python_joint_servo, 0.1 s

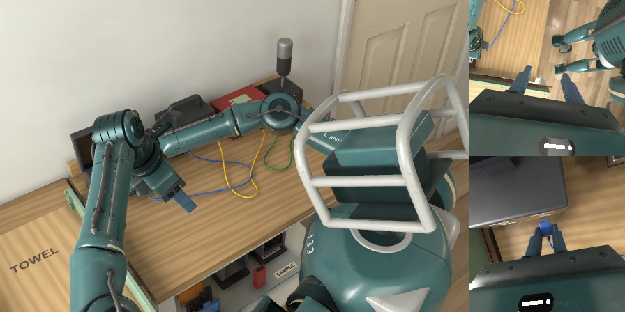R joints 106 -4 -126 53 103 -64 73, 643 -22 35, 39 -13 -91, -32 -95 0, 20. L joints 139 44 -106 97 147 -89 -52, 366 124 303, -13 -40 -91, -95 31 0, 59. Torso joints 254. Base. Camera -124 591 988, 46 -59 -66, -80 -60 -1
right.servo_j([1.853, -0.072, -2.204, 0.923, 1.792, -1.118, 1.281])
right.gripper.move(0.020)
left.servo_j([2.433, 0.759, -1.854, 1.697, 2.574, -1.559, -0.912])
left.gripper.move(0.059)
torso.move(0.254)
base.move(0.000, 0.000, 0.000)

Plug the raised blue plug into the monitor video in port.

right.servo_j([1.850, -0.072, -2.203, 0.913, 1.792, -1.119, 1.275])
right.gripper.move(0.000)
